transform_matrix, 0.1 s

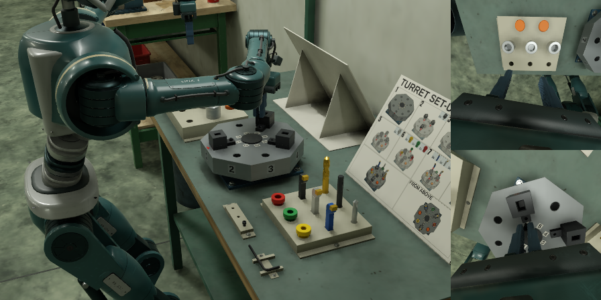R 503 32 138, -1 -1 -100, 69 -73 0, 9. L 405 361 282, 0 0 -100, -22 -98 0, 54. Base. Camera -49 -1308 798, 28 84 -47, 94 -34 -4
right matrix: 0.727 0.687 -0.011 0.503 0.687 -0.727 -0.005 0.032 -0.012 -0.004 -1.000 0.138; gripper: 0.009
left matrix: 0.976 -0.219 0.003 0.405 -0.219 -0.976 0.000 0.361 0.003 -0.001 -1.000 0.282; gripper: 0.054
base: 0.000 0.000 0.000

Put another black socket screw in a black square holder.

right matrix: 0.717 0.697 0.006 0.507 0.697 -0.717 0.001 0.033 0.005 0.003 -1.000 0.127; gripper: 0.000
left matrix: 0.976 -0.219 0.003 0.405 -0.219 -0.976 -0.001 0.360 0.003 0.000 -1.000 0.282
